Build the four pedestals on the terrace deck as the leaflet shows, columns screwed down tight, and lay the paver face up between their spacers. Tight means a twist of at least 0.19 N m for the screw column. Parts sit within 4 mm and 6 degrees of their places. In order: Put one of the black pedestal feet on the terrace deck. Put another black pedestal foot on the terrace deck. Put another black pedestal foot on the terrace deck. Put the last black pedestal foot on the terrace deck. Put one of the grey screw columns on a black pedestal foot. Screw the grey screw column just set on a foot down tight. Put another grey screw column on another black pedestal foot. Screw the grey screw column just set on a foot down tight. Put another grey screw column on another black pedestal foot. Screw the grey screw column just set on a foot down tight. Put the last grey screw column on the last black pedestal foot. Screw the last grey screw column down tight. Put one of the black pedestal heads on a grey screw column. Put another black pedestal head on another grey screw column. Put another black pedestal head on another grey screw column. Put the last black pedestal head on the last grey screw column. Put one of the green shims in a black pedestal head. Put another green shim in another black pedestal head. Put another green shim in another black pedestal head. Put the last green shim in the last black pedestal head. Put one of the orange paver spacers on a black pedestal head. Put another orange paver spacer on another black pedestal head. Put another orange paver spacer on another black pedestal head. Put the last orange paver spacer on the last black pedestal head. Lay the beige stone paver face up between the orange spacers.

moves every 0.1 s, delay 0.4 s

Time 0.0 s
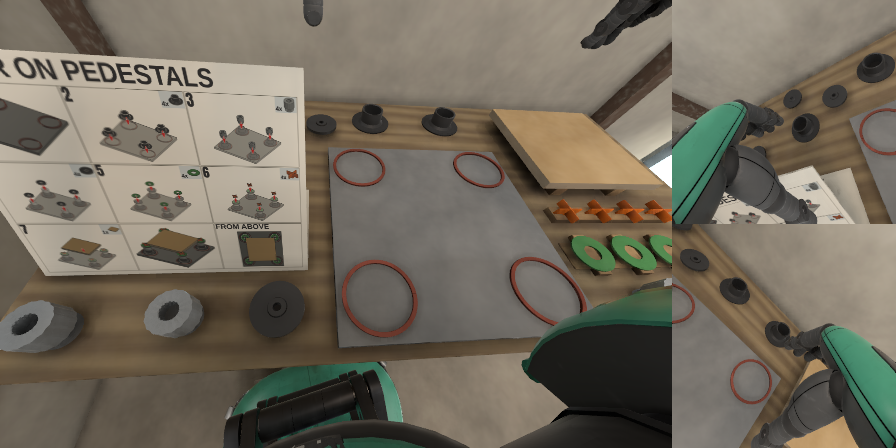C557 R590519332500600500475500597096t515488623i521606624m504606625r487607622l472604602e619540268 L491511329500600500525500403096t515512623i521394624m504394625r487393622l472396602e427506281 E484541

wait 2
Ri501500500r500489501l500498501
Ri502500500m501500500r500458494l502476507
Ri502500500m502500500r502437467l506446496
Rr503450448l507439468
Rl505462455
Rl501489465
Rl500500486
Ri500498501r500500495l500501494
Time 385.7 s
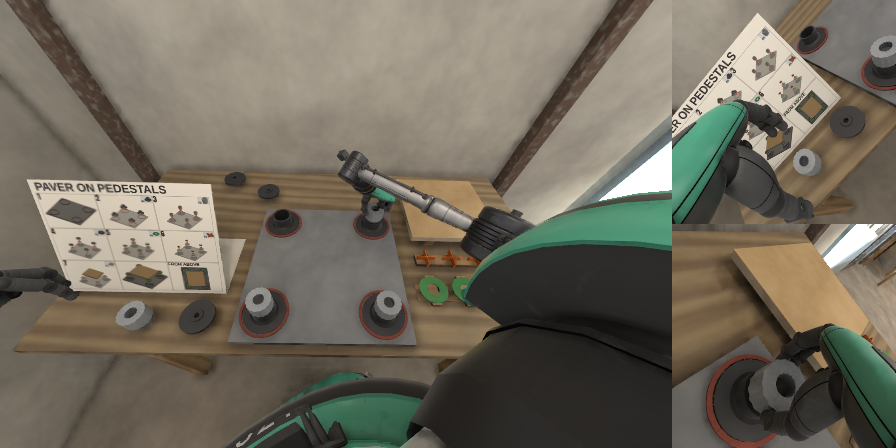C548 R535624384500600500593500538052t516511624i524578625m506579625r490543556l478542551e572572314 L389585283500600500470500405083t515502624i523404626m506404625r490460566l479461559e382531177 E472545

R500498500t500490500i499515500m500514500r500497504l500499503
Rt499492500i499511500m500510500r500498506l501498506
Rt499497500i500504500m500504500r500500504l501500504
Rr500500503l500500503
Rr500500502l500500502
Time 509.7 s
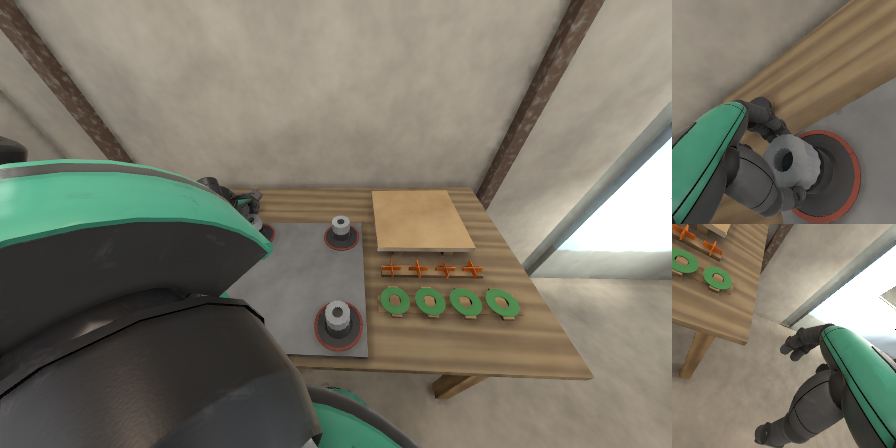C544 R624590239500600501536499593084t515497624i524596625m506596625r490540566l478539559e586514142 L422625392500600500502500400052t513487624i524420625m506421625r490457556l478458551e395524307 E545542

Lt501509500i500490500m501490500r500502506l500501503
Lt502505500i500494500r500501504l501501506
Lt501502500r500503504
Lr500502504l501501504
L500500500500499500500l500500502
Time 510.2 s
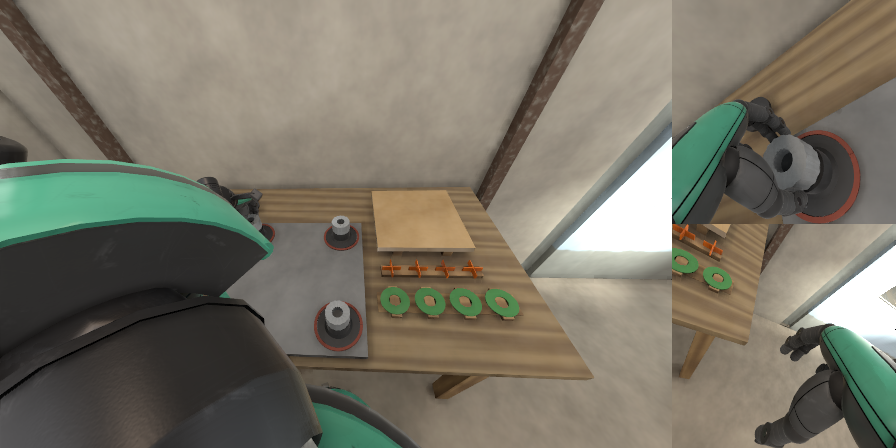C544 R624590239500600501536499593084t515497624i524596625m506596625r490540566l478539559e586514142 L422625392500600500502500400065t513494624i524414625m506414625r490458557l478459552e395524307 E545542

L500500500500496500500l500500501
L500500500500492500500r500499501
L500499500500486500500r500499501e498509499
L500499500500480500500r500499501
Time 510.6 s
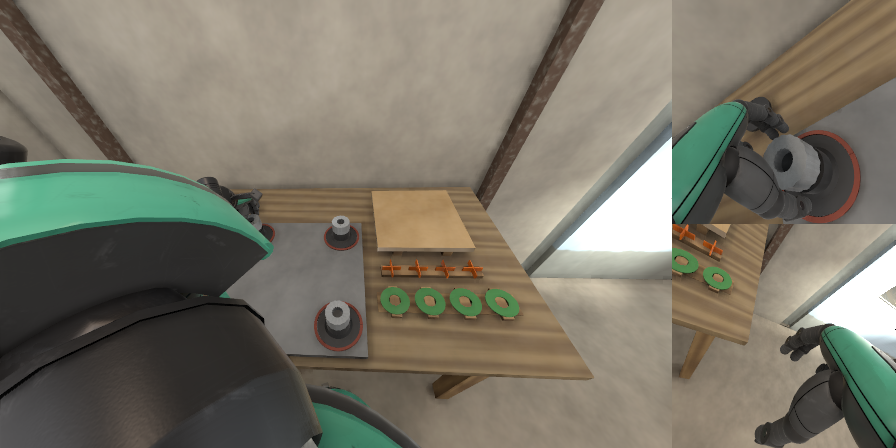C544 R624590239500600501536499593084t515497624i524596625m506596625r490540566l478539559e586514142 L422625392500600500502500400076t515499624i524408625m507408625r490461563l479461558e395524307 E545542

L501500500500474500500
L501502499500471501500r500500501
L501500500500470501500
L500500500500469500500
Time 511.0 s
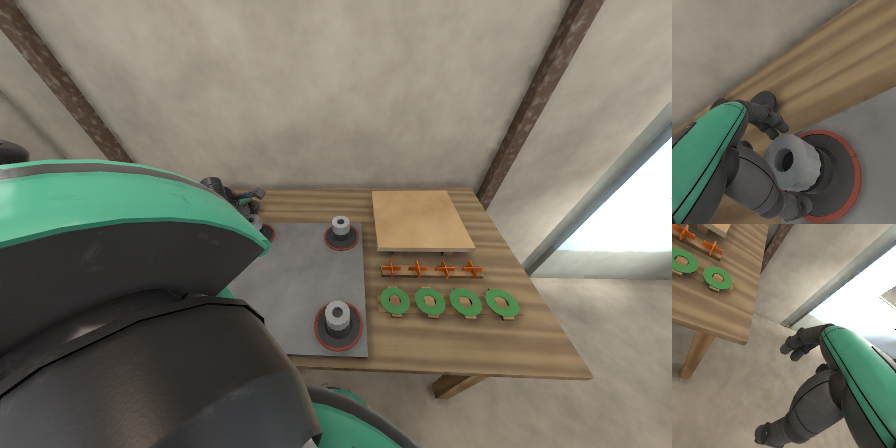C544 R624591239500600501536499593084t515497624i524596625m506596625r490540566l478539559e586514142 L422625392500600500515500401076t515499624i524408625m507408625r490460565l479461559e395526307 E545542

L500500500500469500500
L500500500500469500500
L501499500499469500500
L501499500499470500500
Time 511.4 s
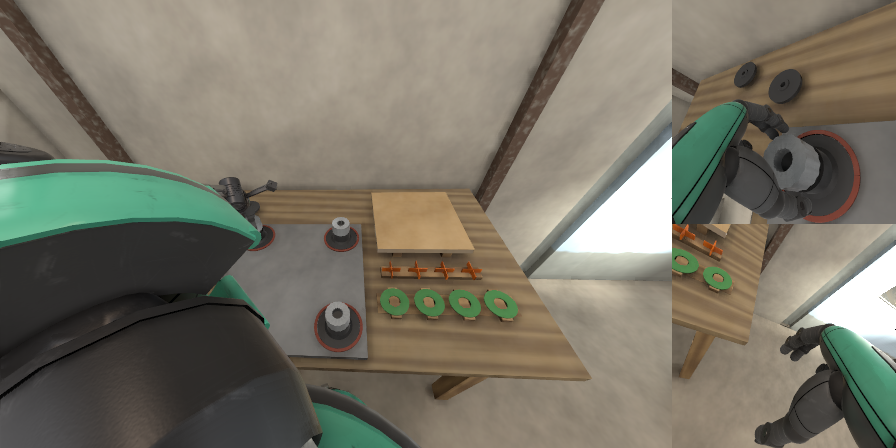C544 R624592239500600501536499593084t515497624i524596625m506596625r490540566l478539559e586515143 L422626393500600500553500415076t515499624i524408625m507408625r490460566l479461559e397530311 E545542

L501500501499470501500
L500500501499469501500
L500500500500469500500
L500500500500470500500
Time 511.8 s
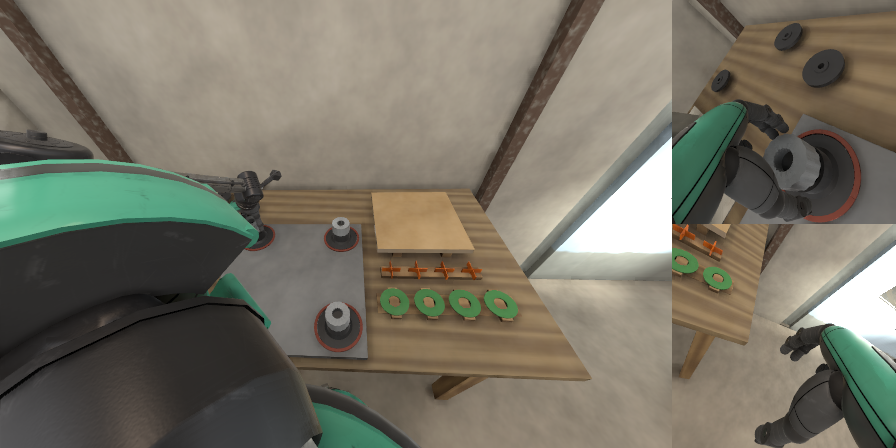C544 R624591239500600501536499593084t515497624i524596625m506596625r490540566l478539559e586515143 L422626392501600500585500448076t515499624i524408625m507408625r490460566l479461559e402532319 E545542

L500500500500470500500
L500500500499470500500
L500499500499470500500
L500499500500470500500
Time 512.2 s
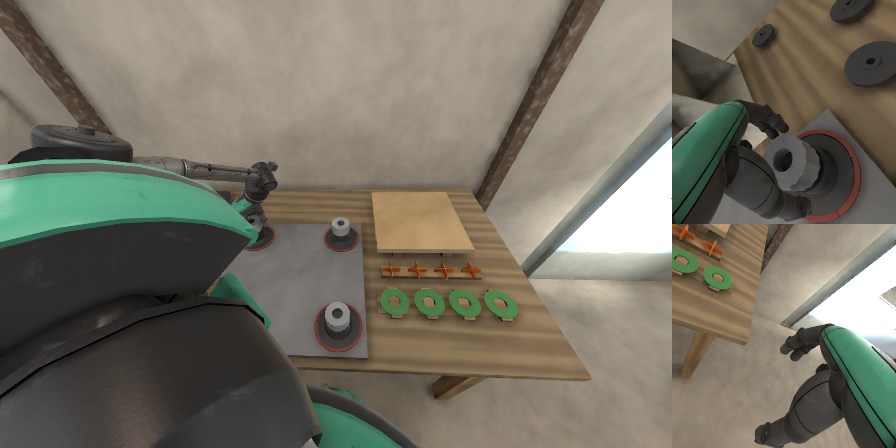C544 R624591239500600501536499593084t515497624i524596625m506596625r490540566l478539559e586515142 L422626393500600500600500491076t515499624i524408625m507408625r490460566l479461559e410534327 E545542

L500500500500469500500
L500500500500470500500
L500500500500473500500
L500499500500477500500
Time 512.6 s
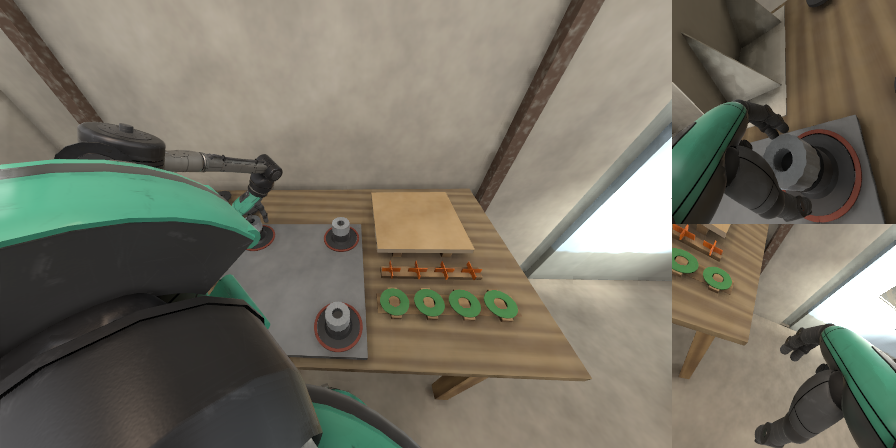C544 R624591239500600501536499593084t515497624i524596625m506596625r490540566l478539559e586515143 L422626393500600500594500535076t515499624i524408625m507408625r490460566l479461559e418536333 E545542

L500499500500483500500
L500500500500489500500
L499500500500494500500
L500500500
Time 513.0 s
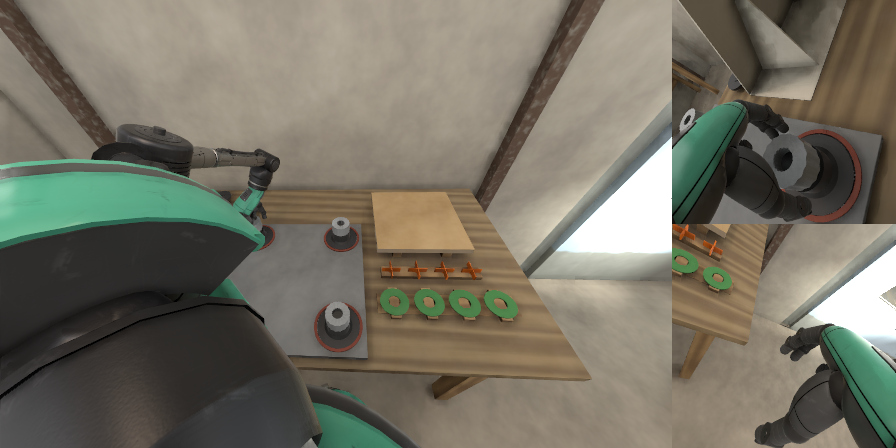C544 R624591239500600501536499593084t515497624i524596625m506596625r490540566l478539559e586515142 L422626393500600500570500572076t515499624i524408625m507408625r490460566l479461559e425539338 E545542

hold
hold
Lt500497500i500502500m500503500
Lt500495500i500504500m500505500
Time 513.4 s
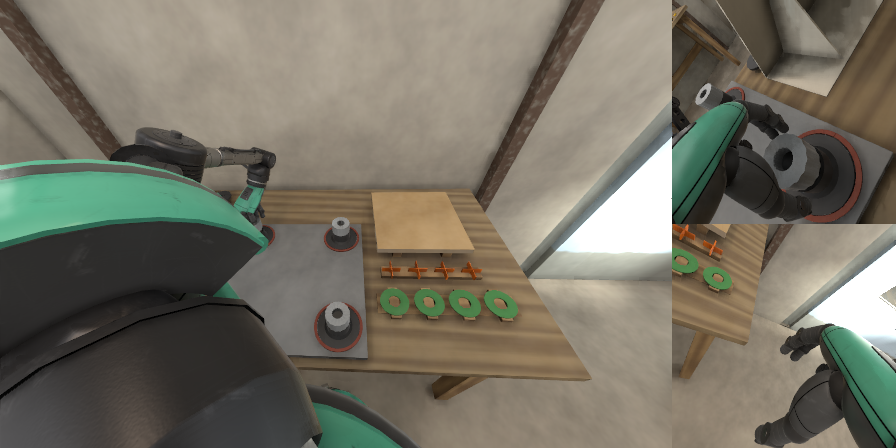C544 R624591239500600501536499593084t515497624i524596625m506596625r490540566l478539559e586515143 L423626393500600500555500583076t515499624i524408625m507408625r490460566l479461559e429541339 E545542

Li500505500m500505500
Lt500495500i500505500m500505500
Lt500495500i500505500m500505500
Li500505500m500505500
Lt500496500i500505500m500505500
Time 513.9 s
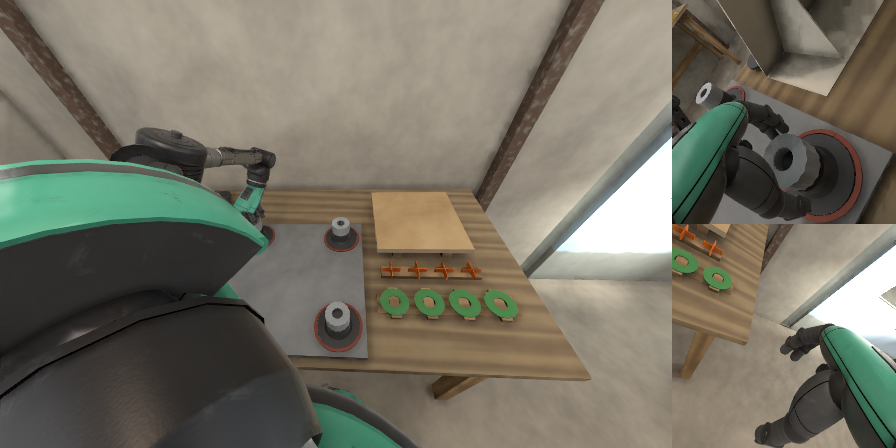C544 R624591239500600501536499593084t515497624i524596625m506596625r490540566l478539559e586515143 L423626393500600500555500583071t515497624i524410625m507411625r490460566l479461559e429541339 E545542

Lt500496500i500505500m500505500
Lt500496500i500505500m500501500
Lt500496500i500501500m500499500
Lt500494500i500503500m500504499r500500499
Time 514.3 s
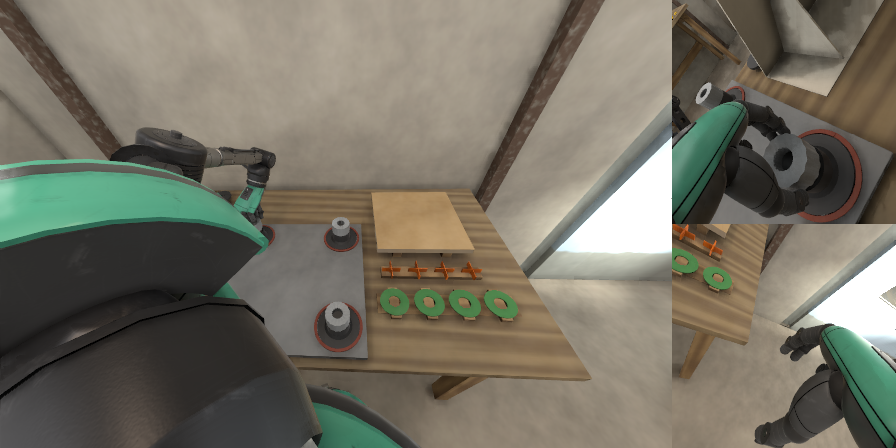C544 R624591239500600501536499593084t515497624i524596625m506596625r490540566l478539559e586515143 L423626393500600500555500583059t515491624i524416625m506417625r490460566l479461559e429541339 E545542

Lt501481498i499509499m500510498r500500497l500500498
Lt502470494i499516498m499516496
Lt503467492i498517497m499516496r500500497l501500497
Lt503466491i498519496m500518495r500500497
Lr500500497l501499498
Lr500500497l500500498
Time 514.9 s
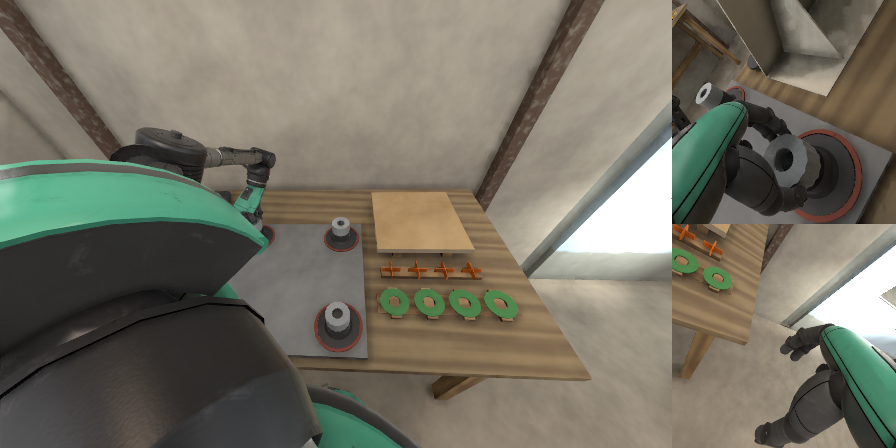C544 R624591239500600501536499593084t515497624i524596625m506596625r490540566l478539559e586515143 L422626393500600500555500583052t515487625i524420626m506420625r490460565l479461559e429541339 E545542

Lr500500497l500500498
hold
L500499500500501500500i498518497r500499498l500499498
L500500500500503500500
L500501500500506500500
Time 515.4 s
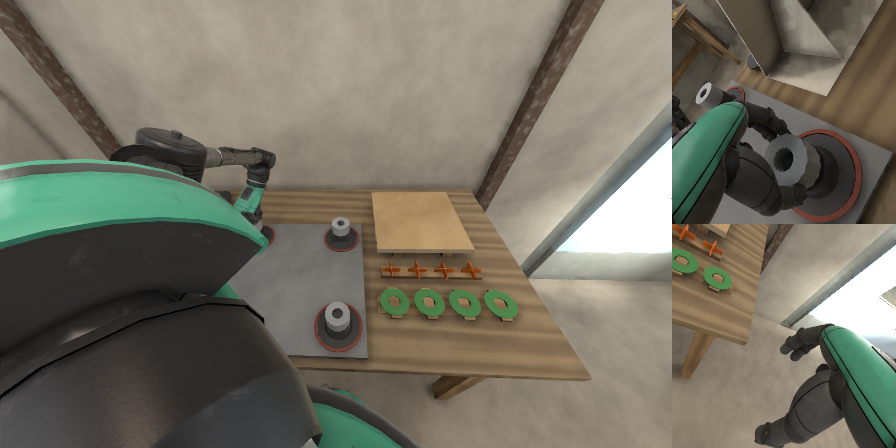C544 R624591239500600501536499593084t515497624i524596625m506596625r490540566l478539559e586515143 L423626393500600500555500583050t515486624i524421625m506421625r490460561l479460555e429541339 E545542

L500502500500510500500t502466492r499499498l500499498
L500502500500513500500
L500502500499516500500
L499502500499518500500r500498499
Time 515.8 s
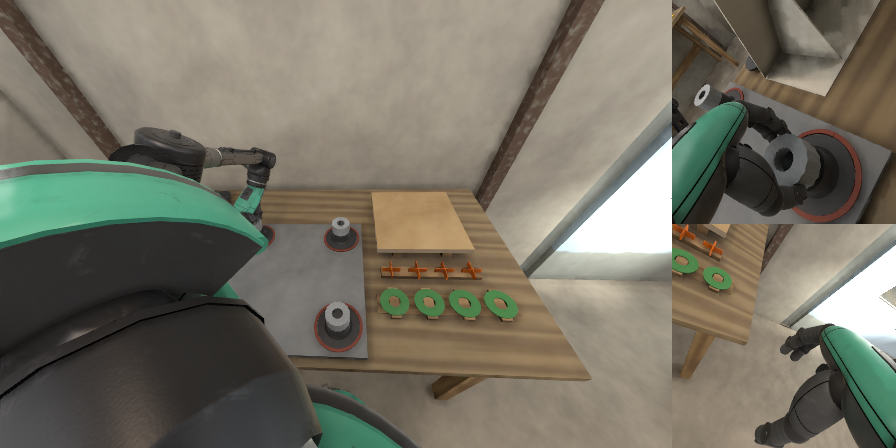C544 R624591239500600501536499593084t515497624i524596625m506596625r490540566l478539559e586515143 L423626393500600500557500582050t515486624i524421625m506421625r491459558l479459553e428541339 E545542

L499502500500519500500
L499502500500519500500
L500503500500519500500
L500503500500519500500
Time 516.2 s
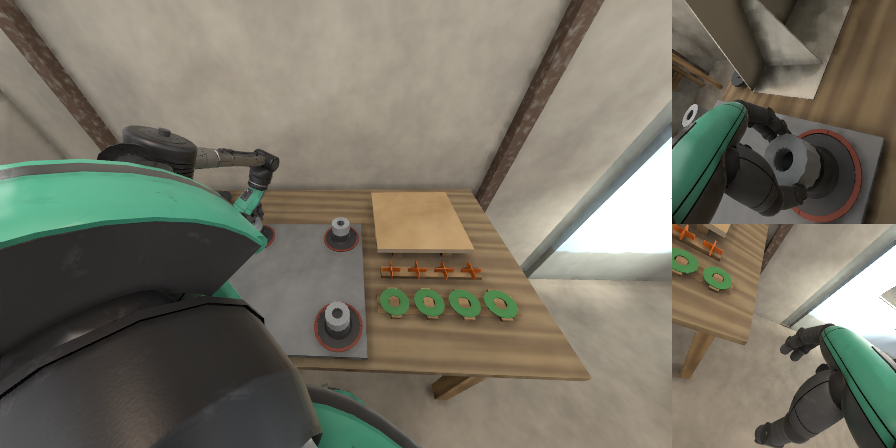C544 R624592239500600501536499593084t515497624i524596625m506596625r490540566l478539559e586515143 L422626393500600500573500569050t515486624i524421625m506421625r490458556l478458551e426540338 E545542

L500502500500519500500
L500502500500519500500
L500502500500519500500
L500502500499519500500
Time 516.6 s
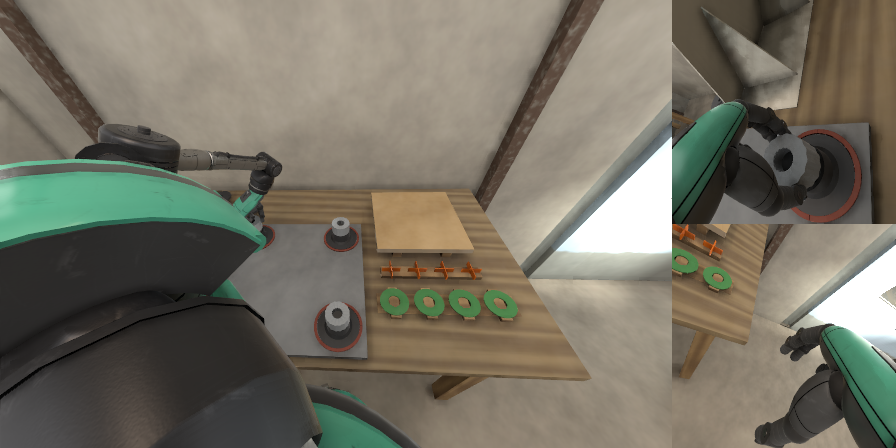C544 R624592239500600501536499593084t515497624i524596625m506596625r490540566l478539559e586515143 L422626393500600500589500546050t515486624i524421625m506421625r490457556l478458551e421538335 E545542

L500502500499519500500
L500502500500519500500
L500502500500519500500e488500489
L500502500500519500500
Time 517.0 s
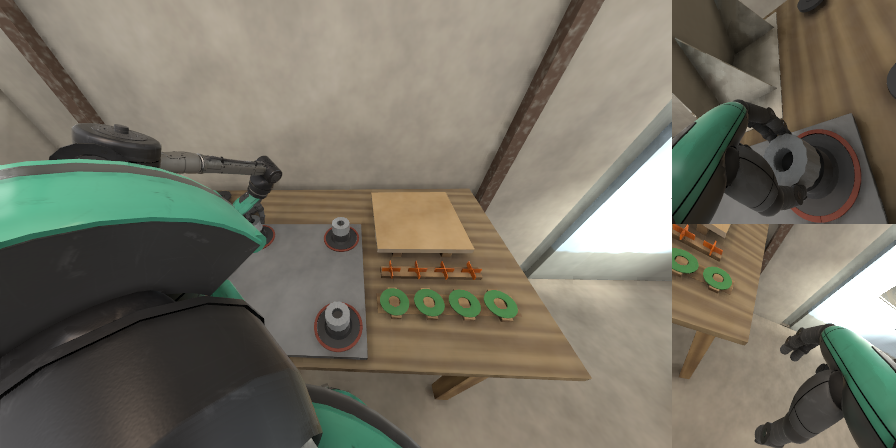C544 R624592239500600501536499593084t515497624i524596625m506596625r490540566l478539559e586515143 L422626393500600500598500520050t515486624i524421625m506421625r490457556l478458551e416536332 E545542

L500502500500519500500
L501502500500520500500
L500502500500520500500e489499489
L500502500500519500500
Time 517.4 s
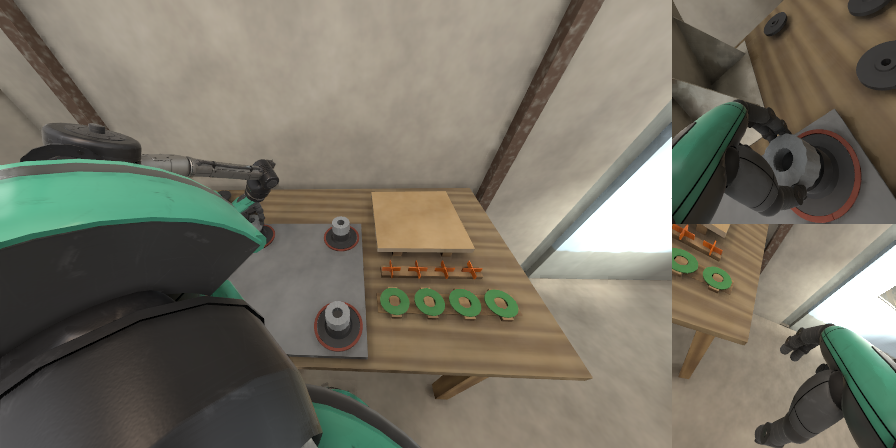C544 R624591239500600501536499593084t515497624i524596625m506596625r490540566l478539559e586514143 L422625393500600500600500493050t515486624i524421625m506421625r490457556l478458551e411534328 E545542

L500502500500519500500
L500503500500519500500
L500503500500519500500e491499488
Re502499500 L501502500500519500500
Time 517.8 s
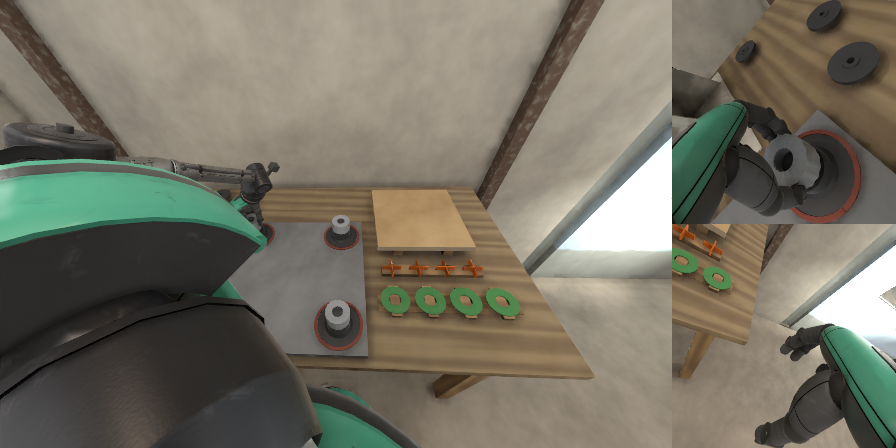C544 R624589239500600501536499593084t515497624i524596625m506596625r490540566l478539559e585513142 L422624392500600500594500465050t515486624i524421625m506421625r490457556l478458551e406531323 E545542

L501502500500519500500e491499488
L500503500500519500500
L500504500500519500500
L501502500500519500500
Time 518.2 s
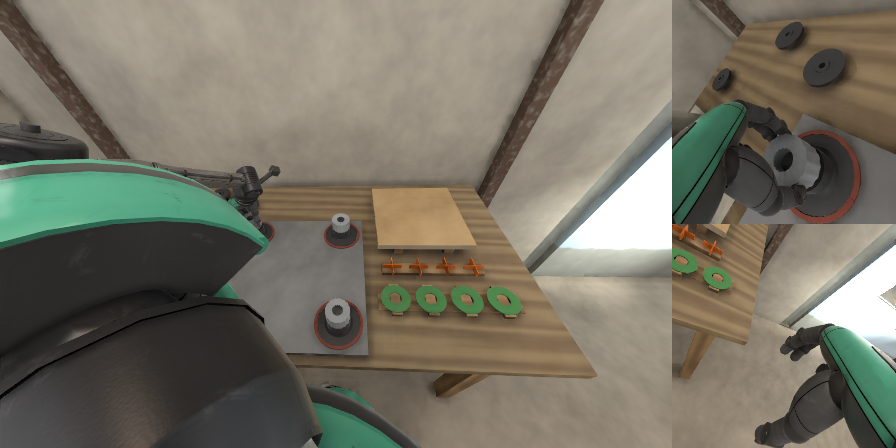C545 R623588238500600501536499593084t515497624i524596625m506596625r490540566l478539559e585512142 L421623392500600500581500441050t515486624i524422625m506421625r490457556l478458551e401529318 E545542

L501502500500519500500
L501502499500519500500
L501502499500519500500e494498490
L501502499500520500500
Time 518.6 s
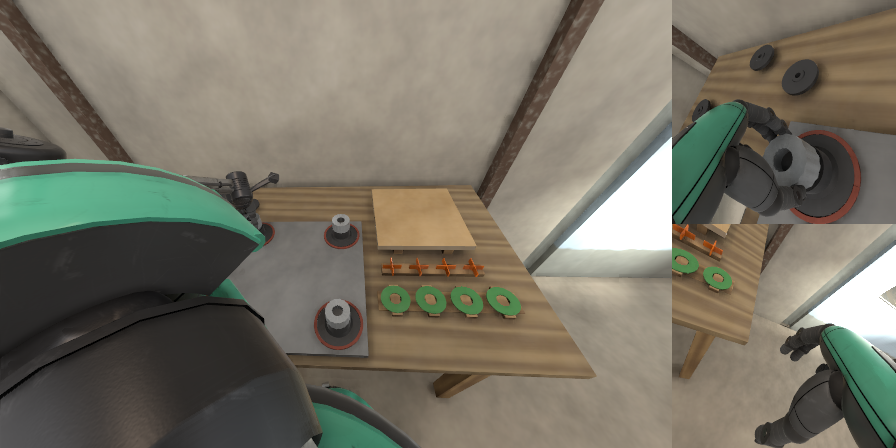C544 R623589239500600501536499593084t515497624i524596625m506596625r490540566l478539559e585513142 L422624393500600500562500421050t514486624i524422625m506421625r490457556l478458551e398529314 E545542

L501502499500519500500
L500502499500519500500
L500502499500517500500t505466491m500517496
L500502499500515500500
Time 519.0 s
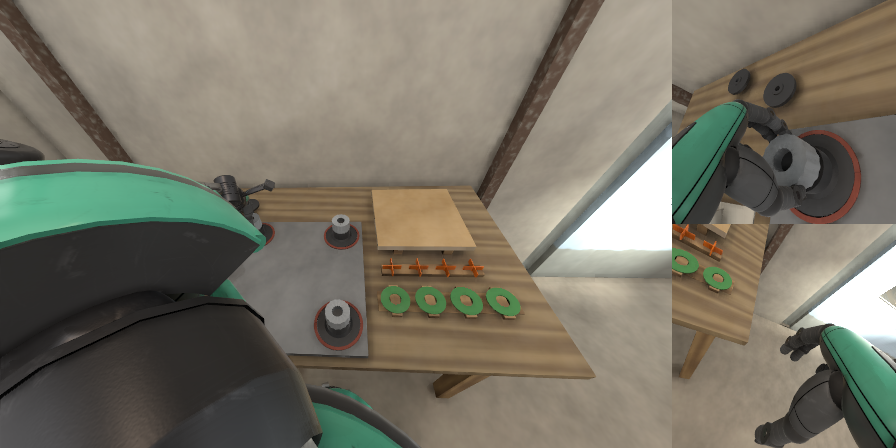C544 R624589239500600501536499593084t515497624i524596625m506596625r490540566l478539559e585513142 L422625393500600500538500407050t514486624i524422625m506421625r490457556l478458551e396528309 E545542

L500502499500511500500
L501502499500508499500
hold
L501502500499502500500
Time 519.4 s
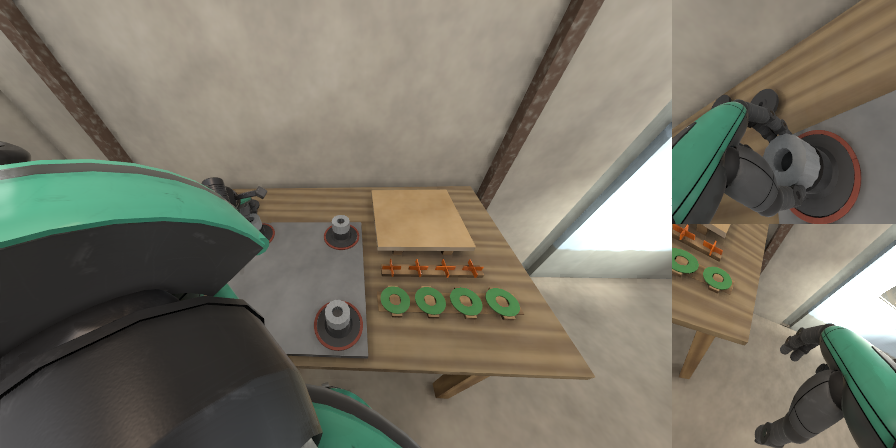C544 R624590239500600501536499593084t515497624i524596625m506596625r490540566l478539559e585513142 L422625393499600501512501401050t515486624i524421625m506421625r490457556l478458551e395526307 E545542

hold
L501502499500500500500
hold
Lt503467492i497519496
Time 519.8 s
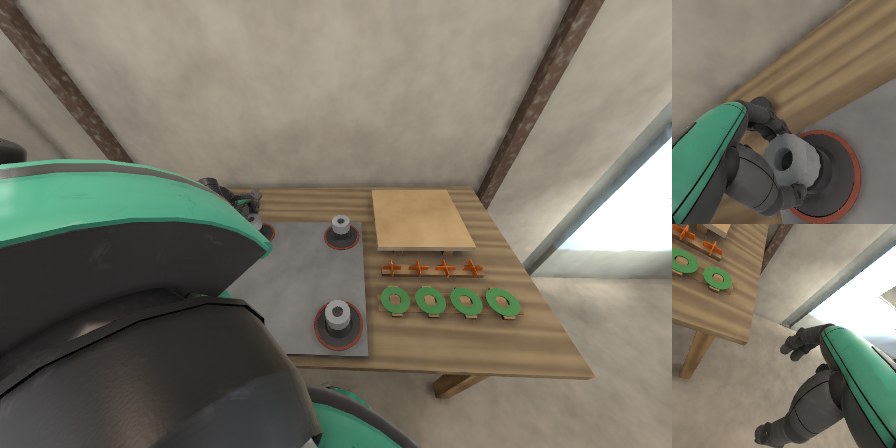C544 R624590239500600501536499593084t515497624i524596625m506596625r490540566l478539559e586513142 L422625392500600501503501400049t515486624i524421626m506421625r490457556l478458551e395524307 E545542

Lt502475495i498515497m500513497
L501501500t501491499i499505499m500505499
L500499500t500501500i500499500m500499500
Lt500501500i500499500
Lt500501500i500498500m500498500
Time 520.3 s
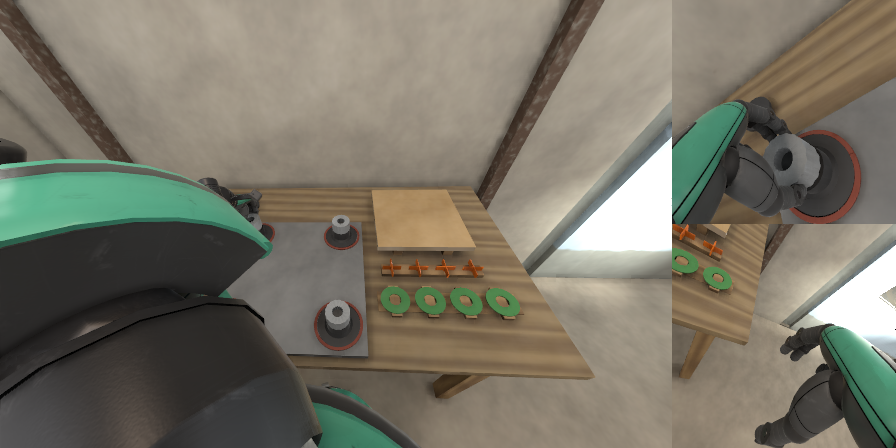C544 R624590239500600501536499593084t515497624i524596625m506596625r490540566l478539559e586513142 L422625392500600501502501400050t515486624i524421625m506421625r490457556l478458551e395524307 E545542

Lt500502500i500498500m500498500
L500499500t501506500i500495500m500494500r500501501l500501501
L500499500t500510500i500490500m501489500r500501502
Lt500510500i500490500m501490500r500502506l500501504
Lt500506500i500494500m500495500r500501504
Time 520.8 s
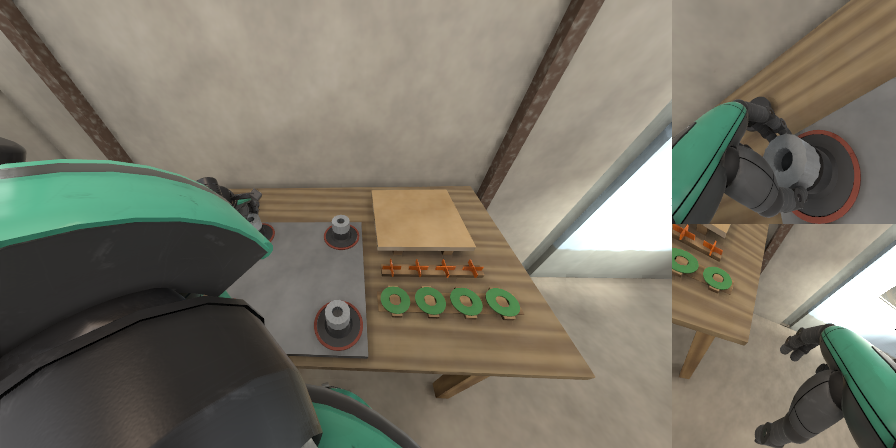C544 R624590239500600501536499593084t515497624i524596625m506596625r490540566l478539559e585513142 L422625392500600500502500400055t515488624i524418625m506418625r490457556l478458551e395524307 E545542

Lt500502500m500499500r500503504l501501506
Lr500502503
Lt500499500r500501503l501501504
Lr500500502l500500502
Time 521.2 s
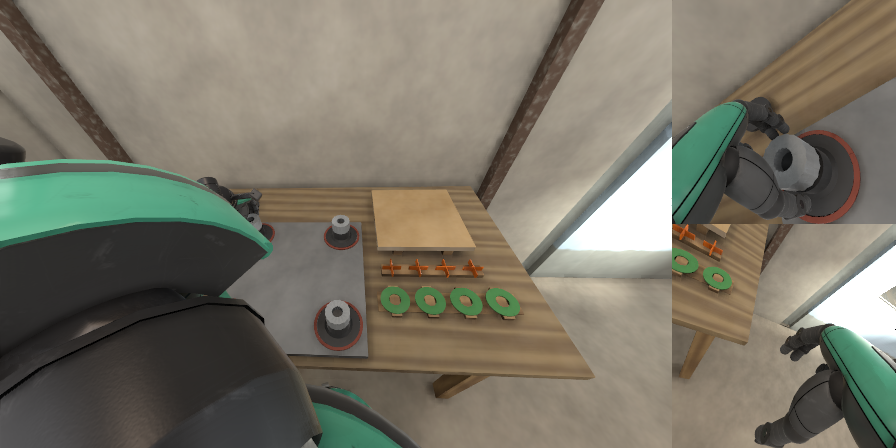C544 R624590239500600501536499593084t515497624i524596625m506596625r490540566l478539559e585513142 L422625392500600500502500400075t515498624i524408625m506408625r490459560l478460553e395524307 E545542

L500500500499496500500r500500502l500500501
L500500500500492500500r500499501
L501500500500485500500r500499501
L500500500500479500500r500499501
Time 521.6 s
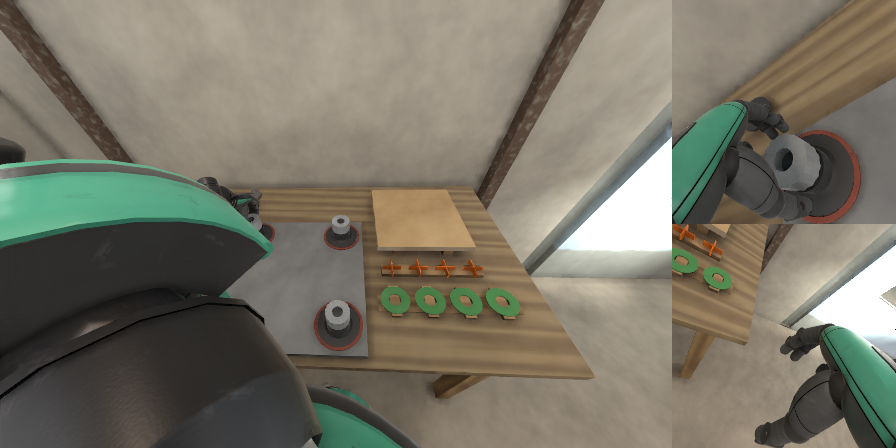C544 R624590239500600501536499593084t515497624i524596625m506596625r490540566l478539559e585513142 L422625392500600500502500400076t515499624i524407625m506408625r490461564l479461559e395524307 E545542

L501500500500475500500e502511505
L501500500500471500500
L501500500500470500500
L501500500500470501500
